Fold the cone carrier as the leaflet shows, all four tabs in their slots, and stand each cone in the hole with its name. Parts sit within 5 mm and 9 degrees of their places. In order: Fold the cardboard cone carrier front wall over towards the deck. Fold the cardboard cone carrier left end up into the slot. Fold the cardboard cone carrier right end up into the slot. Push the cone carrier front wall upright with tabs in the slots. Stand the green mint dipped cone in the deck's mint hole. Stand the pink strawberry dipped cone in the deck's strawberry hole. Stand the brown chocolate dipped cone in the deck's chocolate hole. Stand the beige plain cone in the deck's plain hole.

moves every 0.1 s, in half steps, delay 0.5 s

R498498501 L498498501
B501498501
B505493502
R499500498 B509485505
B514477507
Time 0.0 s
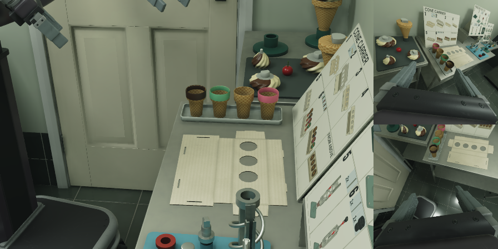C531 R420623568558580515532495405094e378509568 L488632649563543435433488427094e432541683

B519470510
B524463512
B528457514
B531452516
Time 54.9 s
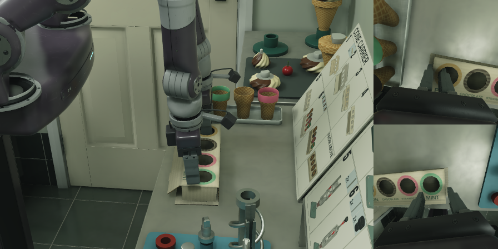C531 R499677501506599510503510401057e484551492 L507687559512599502493503400018e479563561

R498498499503402482500
R496498499501402483500
R496500499501404483500
R498500499502418485500
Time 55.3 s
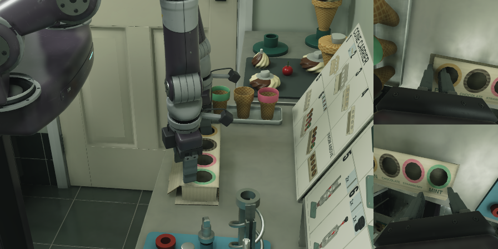C531 R495678503498598517538517409057e485552491 L507687559512599502493503400018e479563561

R498498499502454493500
R498498499501484498500
hold
hold
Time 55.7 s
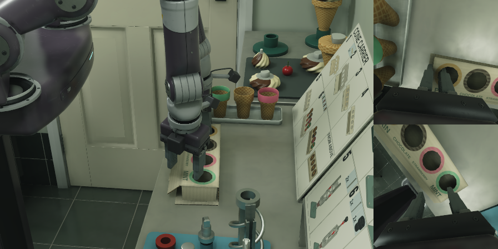C531 R495678503498598517590509457057e485552490 L507687559512599502493503400018e479563561

hold
R493518504500502500500
R492536509
R494542508502502499500
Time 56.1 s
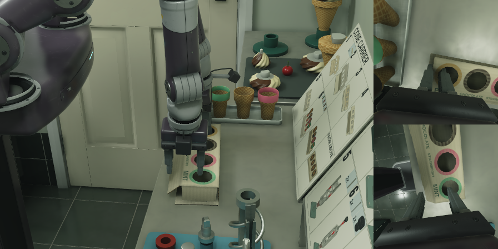C531 R495678503498598518600503494057e484552490 L507687559512599502493503400018e479563561

R500536506502500499494
R503522503
R505510503499500498494
R506502500
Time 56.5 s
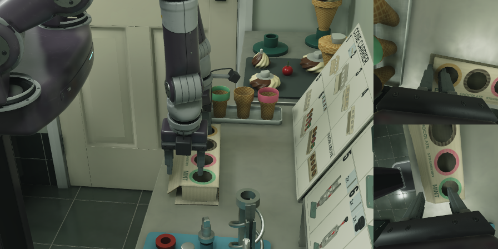C531 R495679503499598518600503493057e485553491 L507687559512599502493503400018e479563561

R506500498500500500494
R504498499
R500498500500500500496
hold
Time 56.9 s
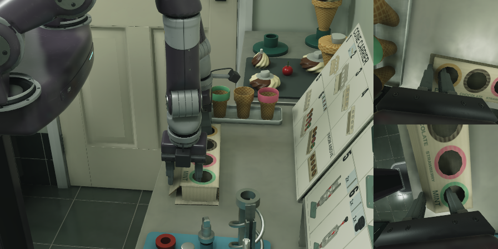C531 R495687504498598518600503493051e486561492 L507687559512599502493503400018e479563561

R498498499501500498494
hold
R498498499500500500494
hold
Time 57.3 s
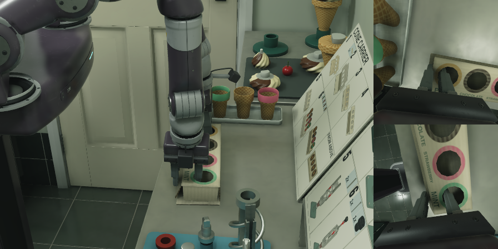C531 R496687504498598518600503493039e487561492 L507687559512599502494503400018e479564561

hold
hold
R498498499499500498494
hold
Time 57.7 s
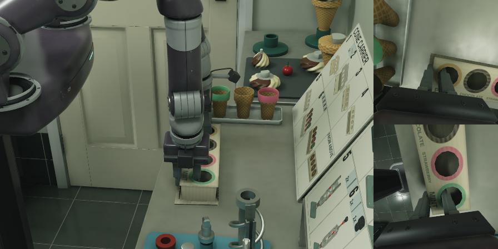C531 R496687505499598519600502493031e487561492 L507687559512599502493503400018e479563561

R498500501
R500502500500500500500 L498500501501500498500
R499504498 L498502499501500496500
R498504499 L499502498
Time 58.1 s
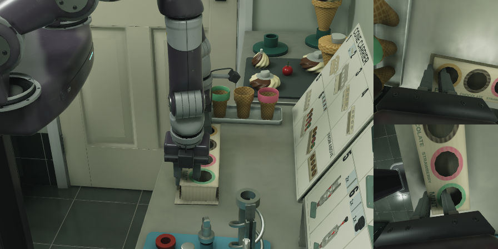C531 R496687505499598518600503493029e487561492 L507687559512599502493503400018e479563561

R496504499 L498502499499500496500
R496506499
hold
hold
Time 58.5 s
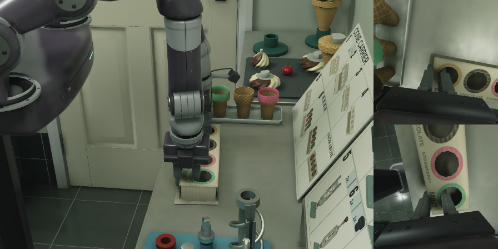C531 R496687505499598519600502493029e487562492 L507687559513599502493503400018e478564561

hold
hold
R496498499499502498512 L500500500500500492518
R496490499499502496515 L501494502500500485522
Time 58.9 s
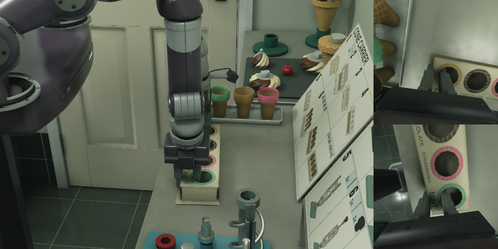C531 R496688505500598518600502493029e487562492 L507688559515599502493503400018e475565561

R494468495 L492472502
R498448488501502498500 L486448502499500496500
R527444477510510497500 L485430505497502497500
R557448468517522495504 L486422515496506495510
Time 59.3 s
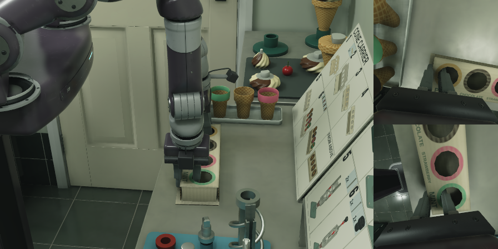C531 R496688505500598518600502493029e487562492 L507688559516599502493503400023e475565561

R574456463523528493500 L498440540495516489500
R583458462524530491500 L509464564492524481507e484476557
R585458464524530491500e503496461 L515480577491528478500e489494566
R587456463524532491504e498494440 L514484579492528475507e496498570
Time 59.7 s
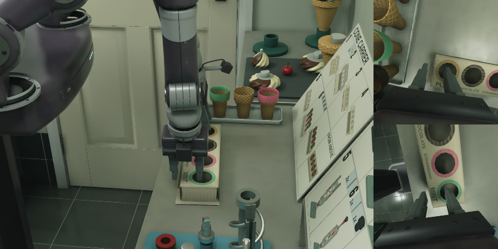C531 R497681503503598519600499491044e484557491 L506681560523597502493503400040e466562562

R585456462526532490500e500502444 L514484579494528475500e502502575
R584458460526530490500e499504448 L515482577494526475506
R576460462522528491500e499506456 L513482571493524477500
R565466468519524492500e500508466 L510486562494522481500
